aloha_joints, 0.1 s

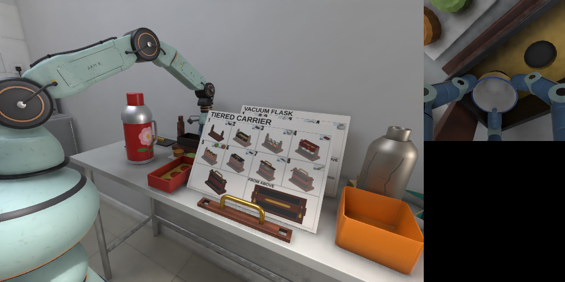R joints 27 54 65 -6 56 -31, 557 -326 922, -4 -12 -99, 99 13 -5, 46, tips 0 -32 146, 27 15 146, -26 16 146. Torso joints 315. Base. Camera -342 -585 1238, 91 25 -32, 27 -96 3
[0.476, 0.940, 1.138, -0.108, 0.972, -0.545, 0.32, 0.000, -0.032, 0.146, 0.027, 0.015, 0.146, -0.026, 0.016, 0.146, 0.315, 0.000, 0.000, 0.000]

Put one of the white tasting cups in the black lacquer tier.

[0.476, 0.947, 1.138, -0.109, 0.965, -0.544, 0.22, 0.000, -0.024, 0.144, 0.017, 0.010, 0.143, -0.016, 0.010, 0.142, 0.315, 0.000, 0.000, 0.000]
